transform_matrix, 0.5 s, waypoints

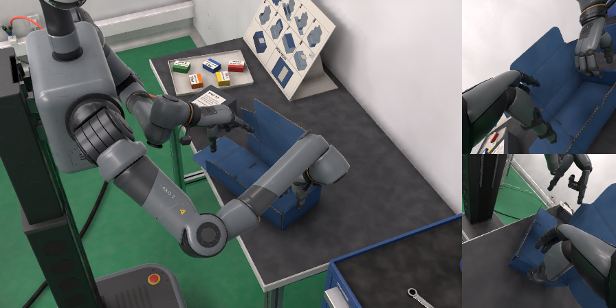R 516 -233 102, 0 -1 -100, -34 94 -1, 46, tips 17 16 124, 26 78 125, 6 78 125, -15 78 121. L 419 -38 187, 37 2 -93, -93 -3 -37, 71, tips 17 13 122, 29 -105 124, 6 -44 75, -13 -40 67. Base. Camera 51 -1138 1271, 22 67 -70, 94 -33 -2
right matrix: -0.942 -0.336 -0.001 0.516 -0.336 0.942 -0.007 -0.233 0.003 -0.007 -1.000 0.102; gripper: 0.046; thumb: 0.017 0.016 0.124; index: 0.026 0.078 0.125; middle: 0.006 0.078 0.125; ring: -0.015 0.078 0.121
left matrix: 0.038 -0.928 0.372 0.419 -0.999 -0.034 0.018 -0.038 -0.004 -0.372 -0.928 0.187; gripper: 0.071; thumb: 0.017 0.013 0.122; index: 0.029 -0.105 0.124; middle: 0.006 -0.044 0.075; ring: -0.013 -0.040 0.067
base: 0.000 0.000 0.000

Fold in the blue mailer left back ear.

right matrix: -1.000 0.006 -0.001 0.494 0.006 1.000 -0.004 -0.220 0.001 -0.004 -1.000 0.112; gripper: 0.047; thumb: 0.017 0.015 0.124; index: 0.026 0.077 0.125; middle: 0.006 0.079 0.125; ring: -0.015 0.077 0.121
left matrix: 0.038 -0.927 0.372 0.418 -0.999 -0.034 0.018 -0.039 -0.004 -0.373 -0.928 0.187; thumb: 0.017 0.013 0.121; middle: 0.006 -0.044 0.076
base: 0.000 0.000 -0.001
